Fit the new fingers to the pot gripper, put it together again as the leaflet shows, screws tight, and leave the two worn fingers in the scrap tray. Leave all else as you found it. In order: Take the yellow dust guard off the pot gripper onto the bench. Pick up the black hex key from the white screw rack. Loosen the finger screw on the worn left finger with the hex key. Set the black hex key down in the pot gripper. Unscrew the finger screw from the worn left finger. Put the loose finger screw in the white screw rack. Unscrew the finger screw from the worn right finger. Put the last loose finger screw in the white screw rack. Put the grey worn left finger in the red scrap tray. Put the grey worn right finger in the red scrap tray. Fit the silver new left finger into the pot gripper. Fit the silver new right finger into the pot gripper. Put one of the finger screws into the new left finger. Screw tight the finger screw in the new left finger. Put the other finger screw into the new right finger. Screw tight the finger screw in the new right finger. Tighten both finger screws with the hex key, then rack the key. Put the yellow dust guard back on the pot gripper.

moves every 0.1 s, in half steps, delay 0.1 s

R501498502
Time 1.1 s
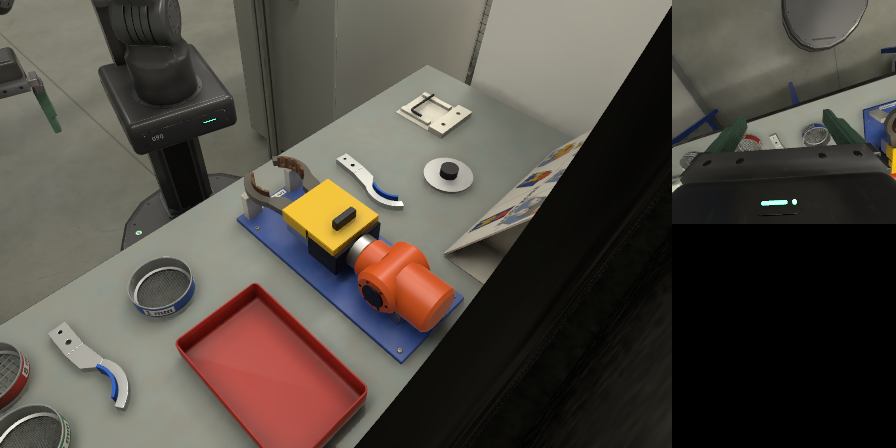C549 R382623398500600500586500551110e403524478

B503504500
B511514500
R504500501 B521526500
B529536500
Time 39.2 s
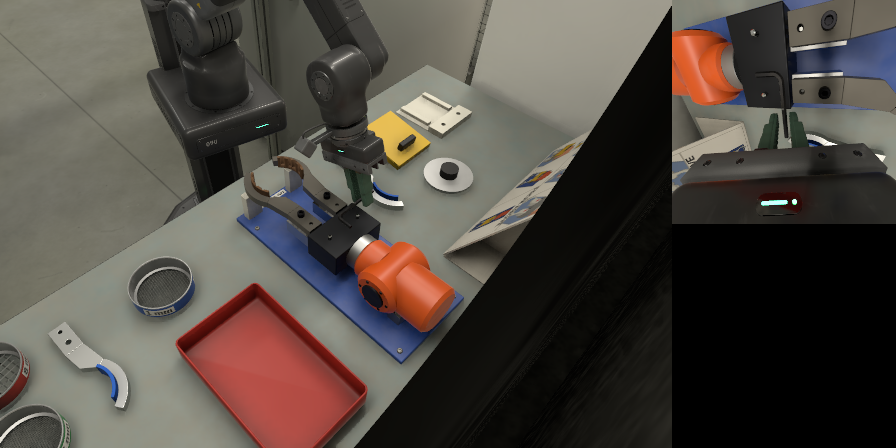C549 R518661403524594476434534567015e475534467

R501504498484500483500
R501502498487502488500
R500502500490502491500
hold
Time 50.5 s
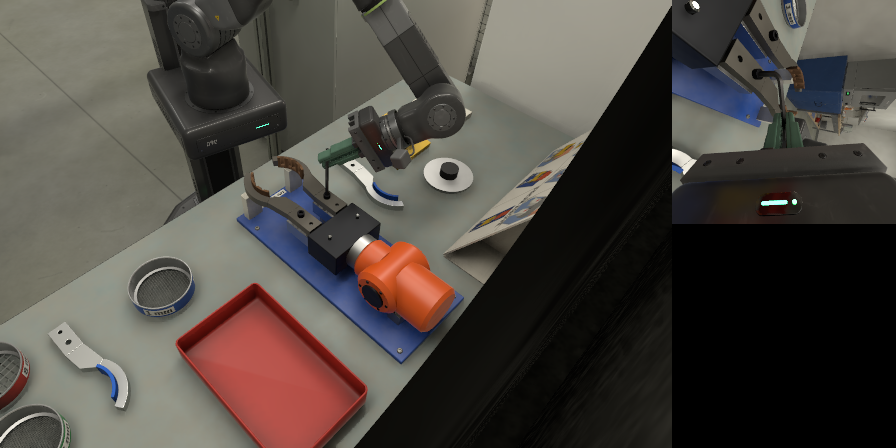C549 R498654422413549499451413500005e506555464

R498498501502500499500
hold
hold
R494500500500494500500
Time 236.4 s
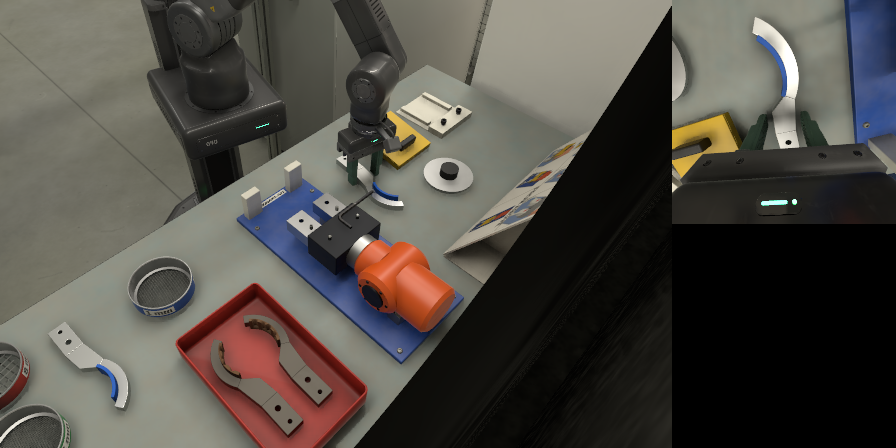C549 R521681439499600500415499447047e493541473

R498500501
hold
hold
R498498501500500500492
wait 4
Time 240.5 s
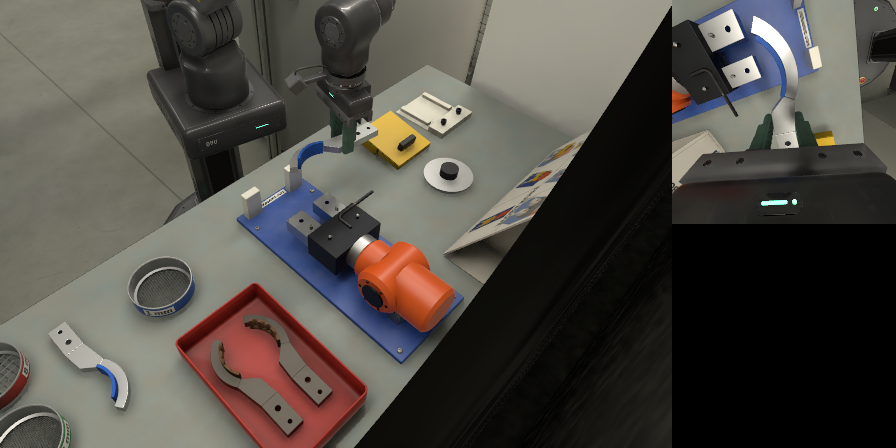C549 R508648426500600500454500589030e466526480

R484502485500548500500
R482502484500548500500
R482500484500548500500
R482500484500548500500
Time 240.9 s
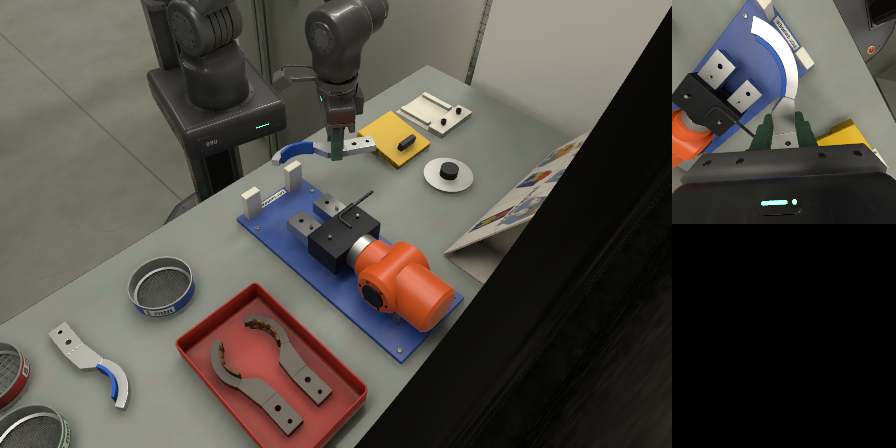C549 R504649423500600500488500599030e465527478

R482500484499548502500
R484502485500548500500
R484502483500548500500
R482500482500548500500
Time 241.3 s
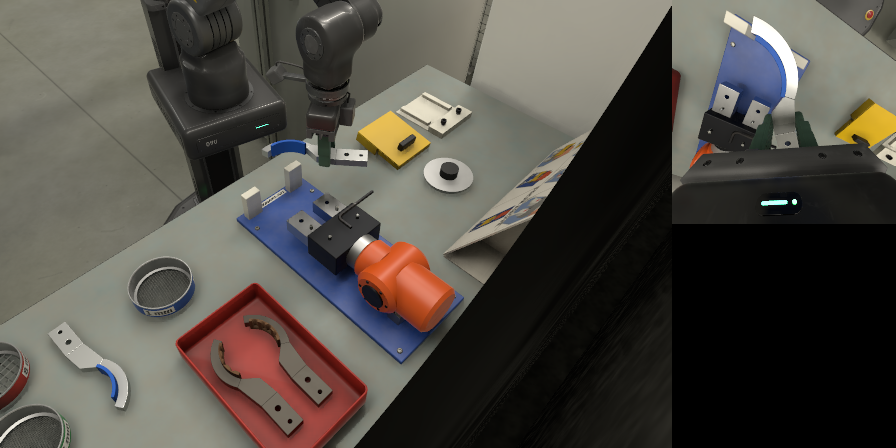C549 R501649419500600500525500597030e465527476

R484500483500548500500
R484502483500548500500
R484510485500548500500
R483520487500548500500
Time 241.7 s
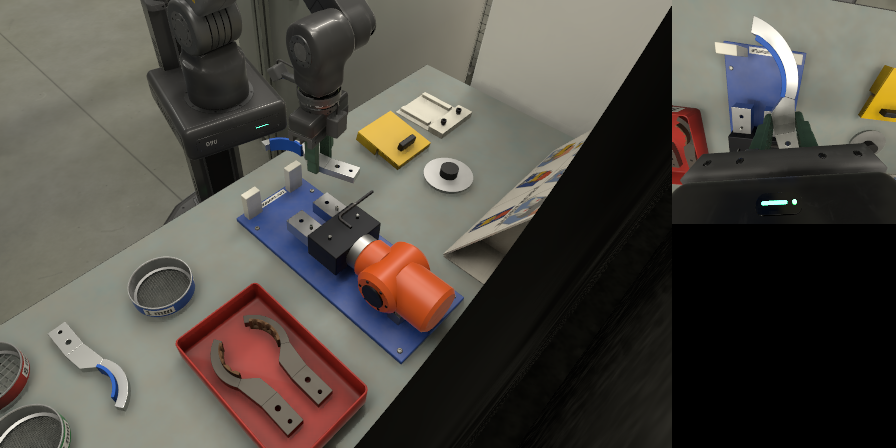C549 R497650415500600500558500582030e464528473

R488528490500538500500
R493532494500526500500
R494530498498514499500
R496524501
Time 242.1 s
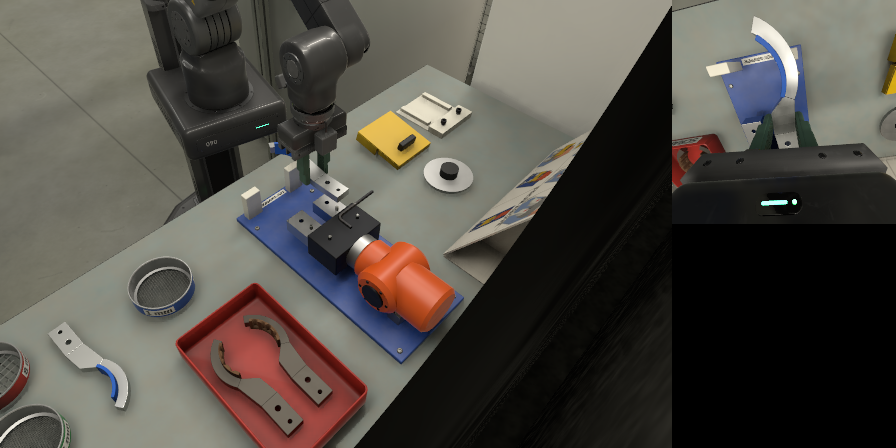C549 R495656412500600500578500562030e466530469

R498512501
hold
hold
hold
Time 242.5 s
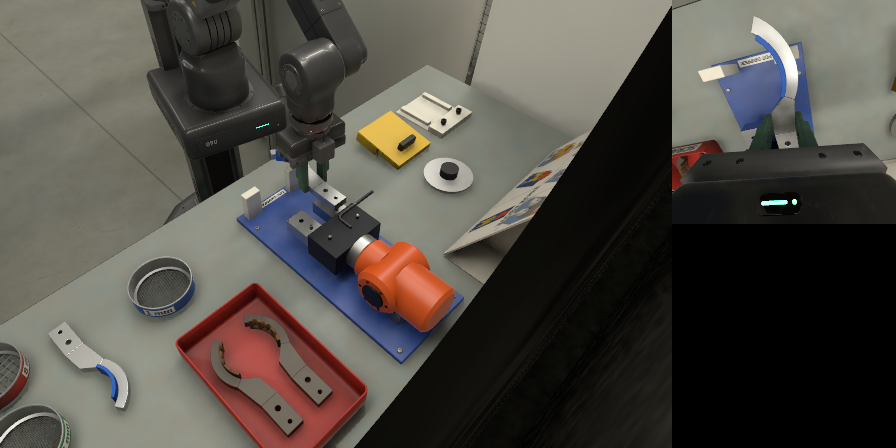C549 R495659412501600499580500560030e468531467

R499500502
hold
R501502502
R501504502
R500506500
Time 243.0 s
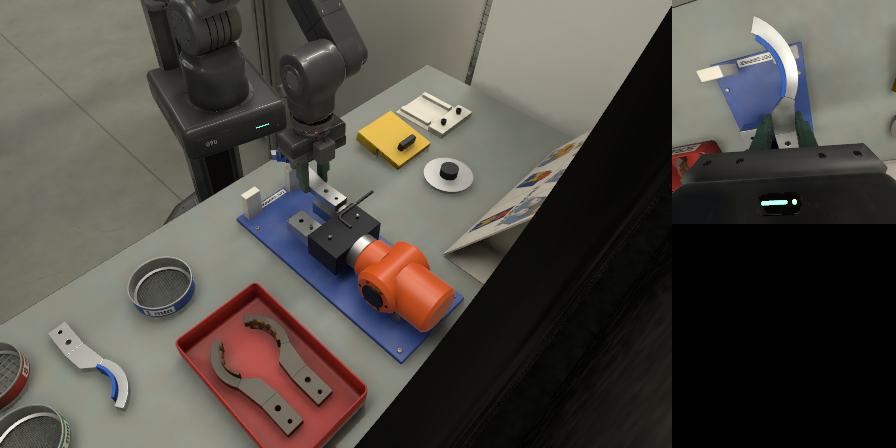C549 R495660413501600499580500560030e468531467

R500504500
R499502502
hold
R499500502
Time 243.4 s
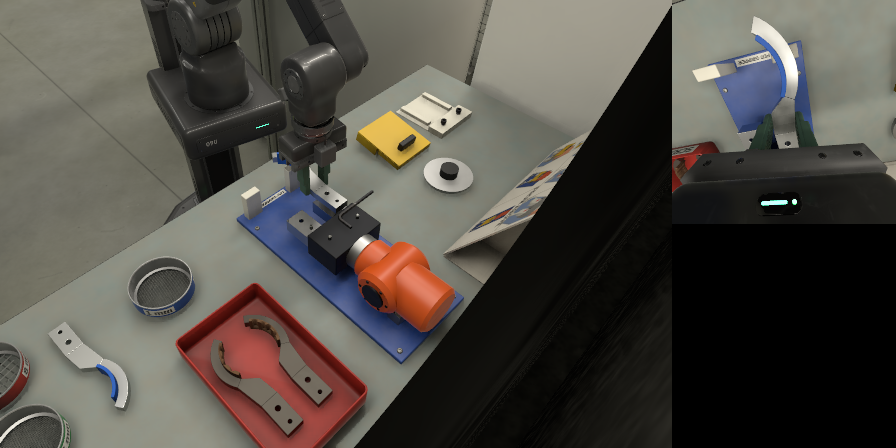C549 R495661412500600500580500560030e469532466

hold
hold
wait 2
R498500501
R499502502
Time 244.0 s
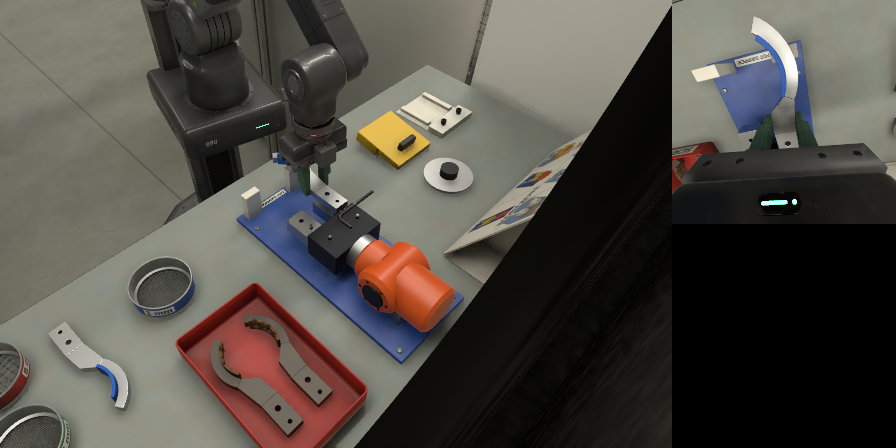C549 R495662412501600499580500560030e469532466

R499504502
R499504502
R498506501
R498504501
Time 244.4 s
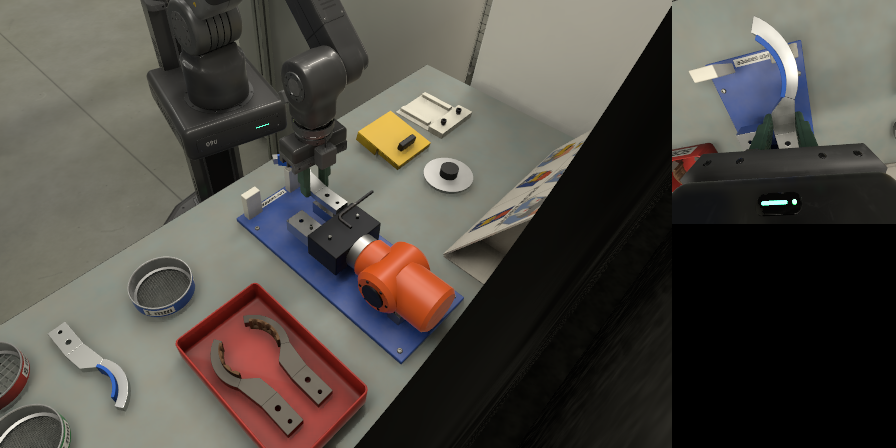C549 R495663412501600499580500560030e470532466

R498504501
hold
R499502502
hold
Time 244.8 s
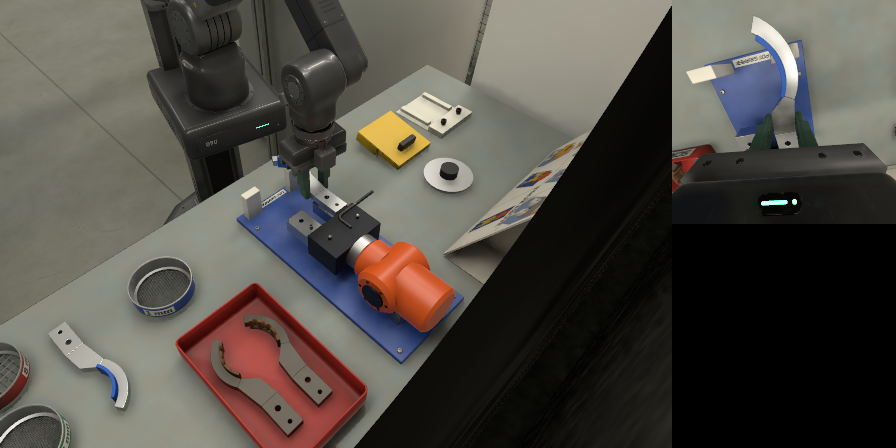C549 R495664412500600500580500560030e470533465

hold
hold
R499502502
R499504502
R499506502
hold
hold
R499504502
R499502502
R499500502
R499498502
hold
hold
R498498501500500500516
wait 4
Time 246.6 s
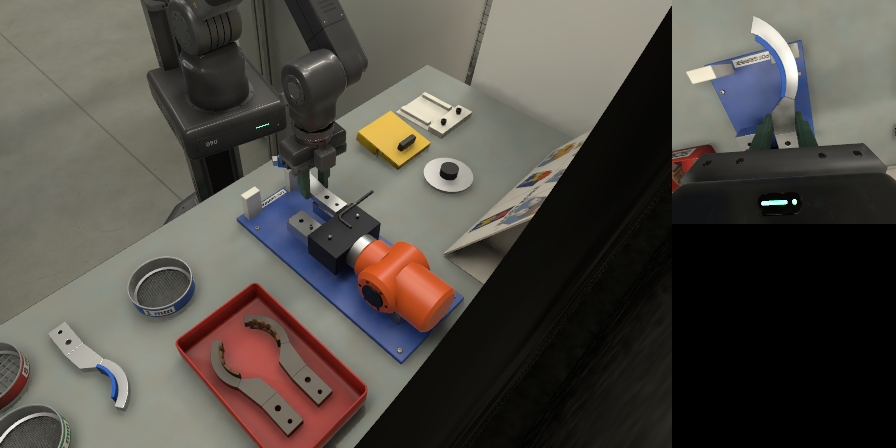C549 R495664413500600500580500560030e470533465

hold
hold
hold
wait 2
R499484502
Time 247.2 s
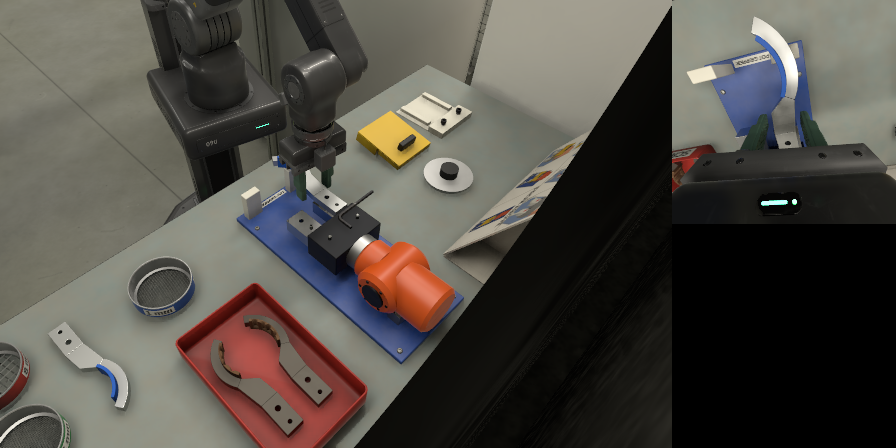C549 R495664413500600500580500560046e470533465

R498468499500502500500
R491456495500504500500
R483450488500512500500
R466454473500532500500
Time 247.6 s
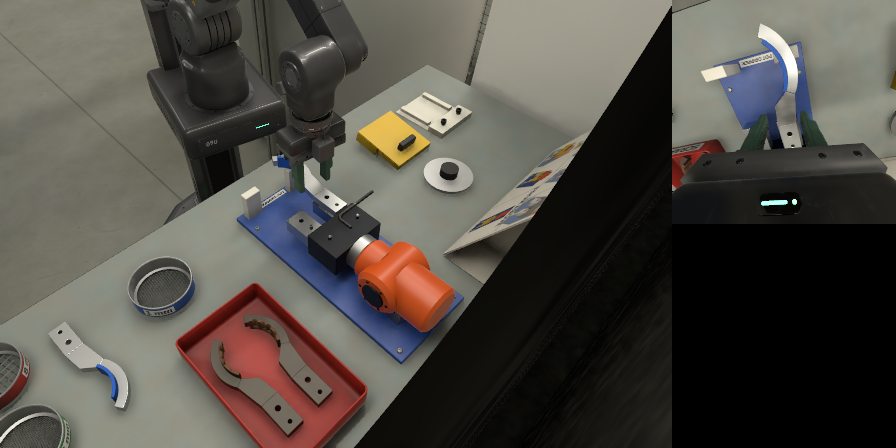C549 R494657412500600500581500558046e467531468

R451464460500552500500
R442476451500560500500
R438484448500562500500
R436494447500562500500
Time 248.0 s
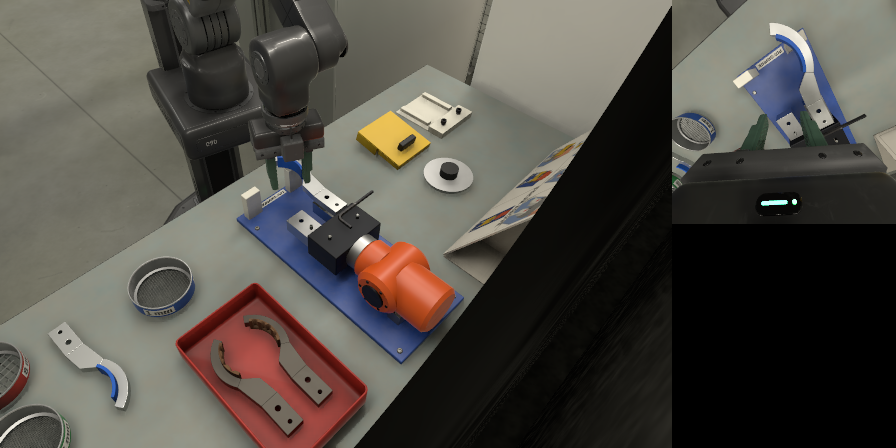C549 R484650403500600500597500524046e461529468

R440500444500562500500
R438502444500562500500
R438502444499564502500
R436502443499562502500
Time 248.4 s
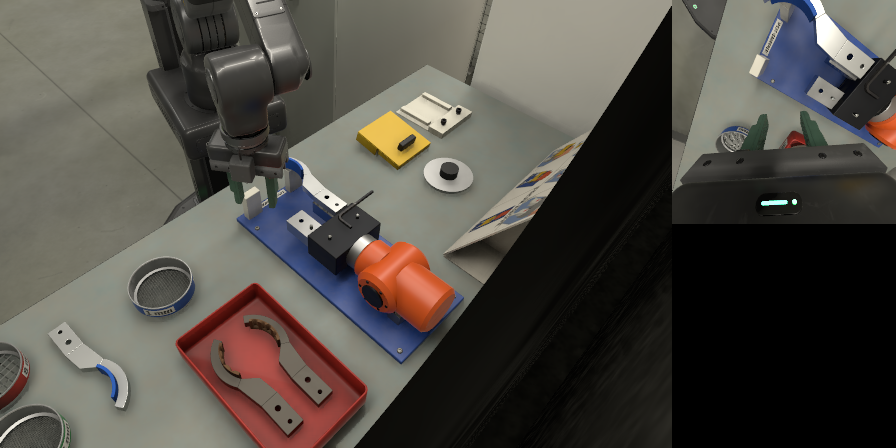C549 R470650391501600500597499477046e457531460

R437504446500562500500
R437506446498562499500
R437506446498562501500
R437504446499562502500
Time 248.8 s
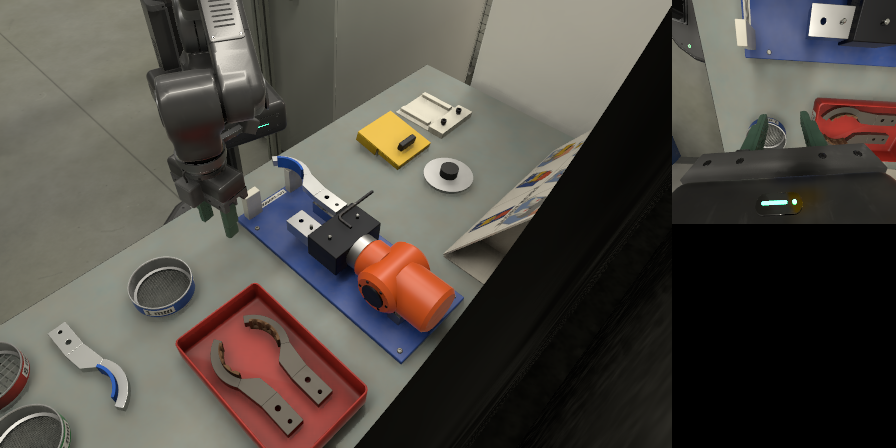C549 R456651379501600500576499436046e452534452

R437504446500562500500
R437506446498562499500
R437504446498562501500
R437504446499562502500
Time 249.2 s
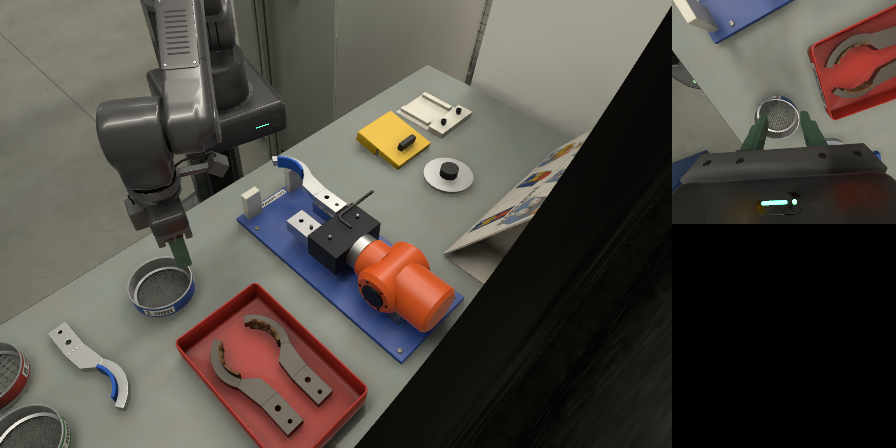C549 R443653366500600500539499408046e447539443

R437504446500562500500
R439506446500562500500
R439508446498562499500
R439512446498554501500
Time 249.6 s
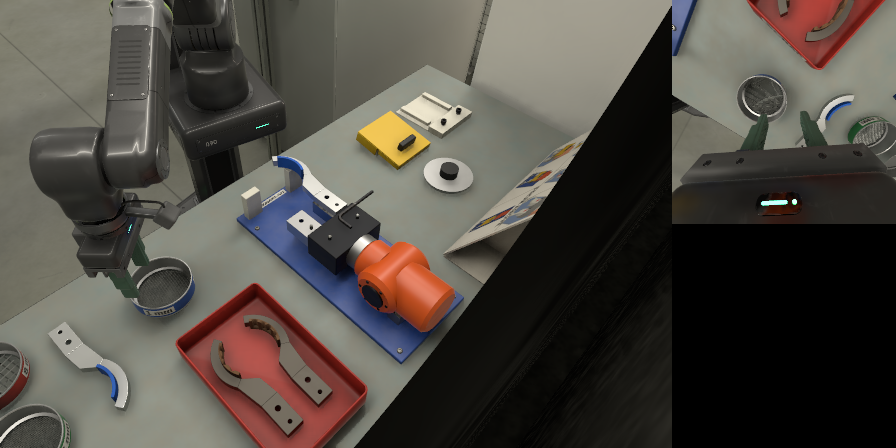C549 R427654353500600500487500401046e439547431

R436514447499546502500
R436520449500544500500
R438526450498542499500
R448536457498534501500
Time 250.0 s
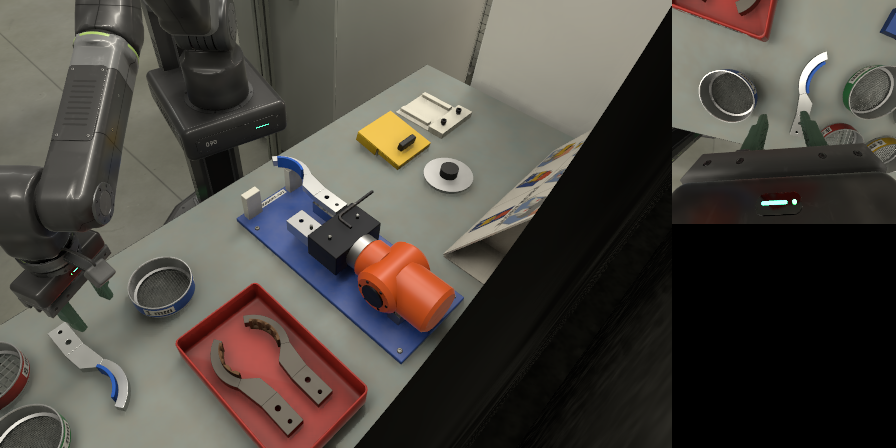C549 R415658343500600500458500409046e434555424

R459544469499526502500
R476550482500516500500
R490550493
R498542499
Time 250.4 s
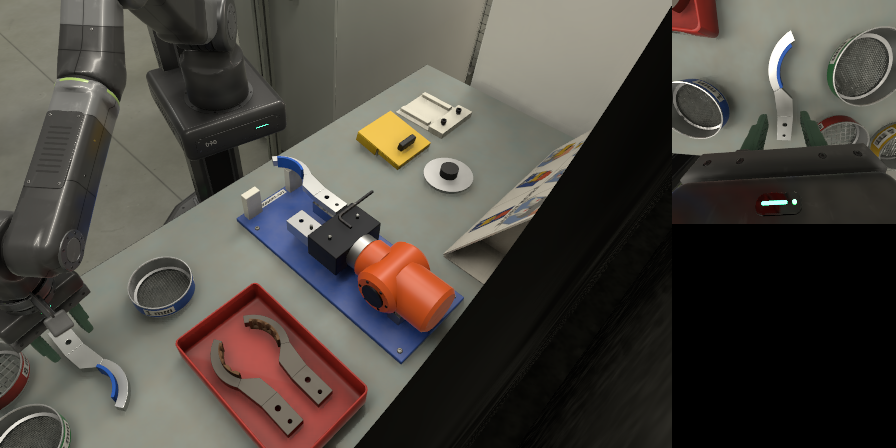C549 R407668336500600500444500417046e429565416

R499530502
R501516504
hold
hold
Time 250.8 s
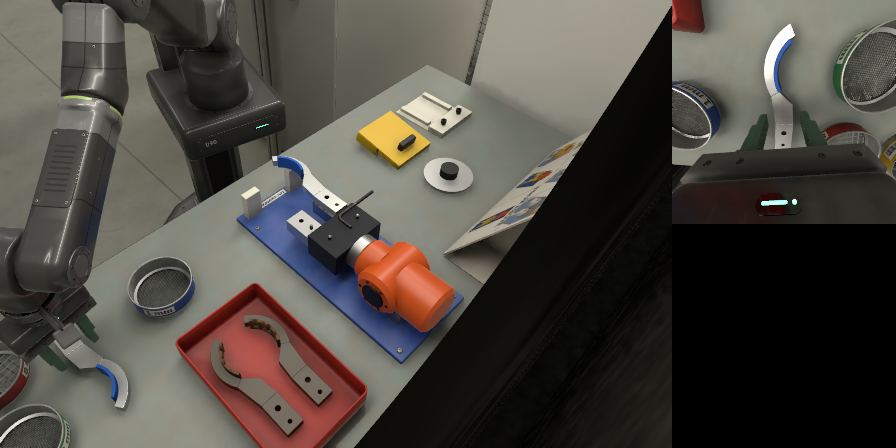C549 R407674336500600500444500417046e429568413

hold
hold
hold
R503496503
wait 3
